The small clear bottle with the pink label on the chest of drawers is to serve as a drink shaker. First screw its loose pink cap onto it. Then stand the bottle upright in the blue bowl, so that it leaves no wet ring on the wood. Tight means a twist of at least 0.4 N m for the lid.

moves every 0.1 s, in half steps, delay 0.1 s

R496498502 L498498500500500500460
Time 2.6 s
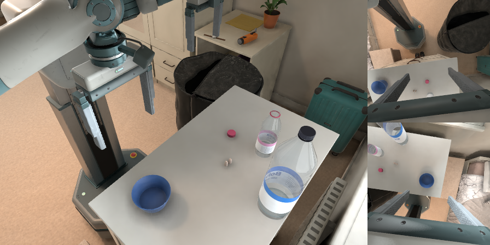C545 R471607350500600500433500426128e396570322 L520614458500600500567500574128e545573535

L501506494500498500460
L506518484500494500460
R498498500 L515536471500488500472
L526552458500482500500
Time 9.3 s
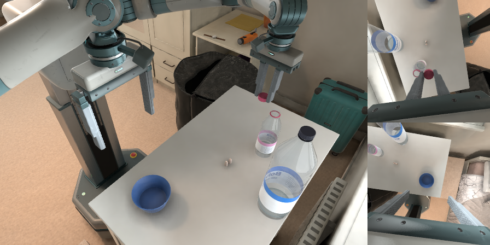C545 R471607349500600500433500426128e397570323 L566632403499600500428499570031e546579485

L537500468500478498500
L528504477500484498500
L520504484498490498500
L511502491498494498500
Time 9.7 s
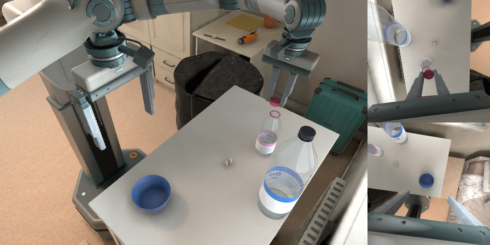C545 R471607349500600500433500426128e397570323 L572632398499600501421499562031e545579479

hold
hold
hold
L498504502
L500512502
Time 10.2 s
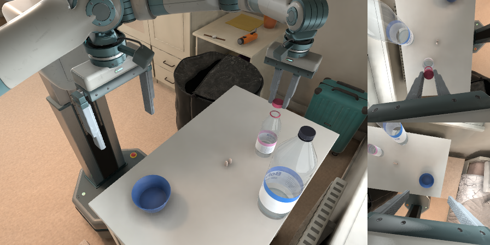C545 R471606349500600500433500426128e397570323 L573633397500600500420500560031e544580477

L502520502
L502522502
L500520502
L498516504
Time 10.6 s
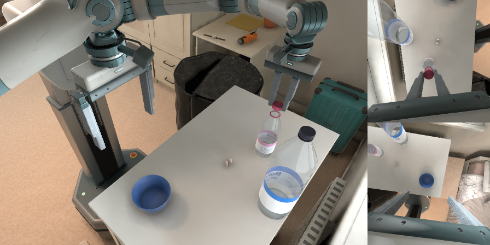C545 R471606349500600500433500426128e397570323 L574636397500600500420500560031e545581477

L496512504
L496510504
L496510502
L498508502
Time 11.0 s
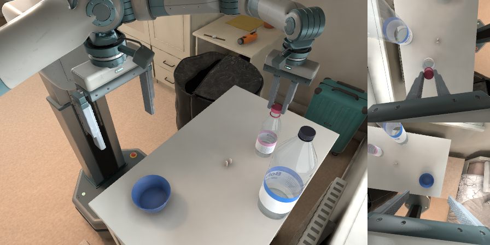C545 R471606349500600500433500426128e397570323 L574639398500600500420500560031e545583478

hold
hold
hold
L498502502
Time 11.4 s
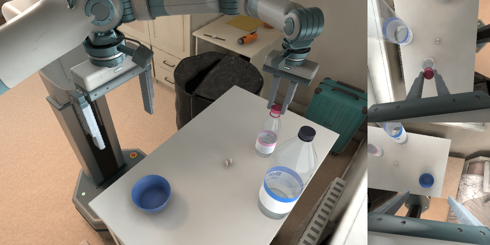C545 R471606349500600500433500426128e397570323 L574639398500600499420500560031e545583478

L498496502
L498494500
L498492500
L496496500
